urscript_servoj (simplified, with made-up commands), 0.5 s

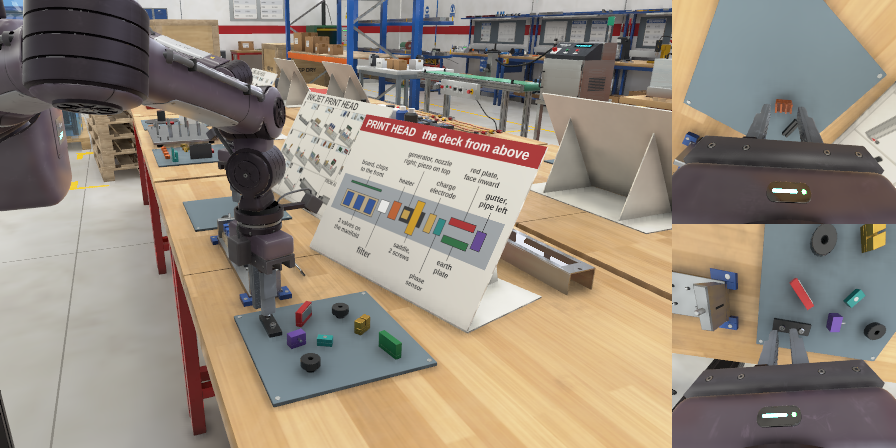R joints 118 63 -129 121 -72 3 -51, 397 -283 942, 0 0 -100, 26 -96 0, 16. L joints 112 49 -125 99 -70 11 79, 493 281 945, 0 0 -100, 85 53 0, 38. Torso joints 755. Base. Camera 230 -995 1329, 35 87 -34, 93 -37 0
right: servoj([2.0584, 1.0995, -2.2560, 2.1071, -1.2496, 0.0595, -0.8946])
right: rq_move(219)
left: servoj([1.9503, 0.8606, -2.1853, 1.7248, -1.2144, 0.1915, 1.3831])
left: rq_move(167)
set_torso([0.755])
set_base([0.000, 0.000, 0.0000])

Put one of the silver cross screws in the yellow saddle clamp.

right: servoj([2.0522, 1.0944, -2.2552, 2.1089, -1.2444, 0.0547, -0.8872])
set_base([0.000, 0.000, -0.0003])
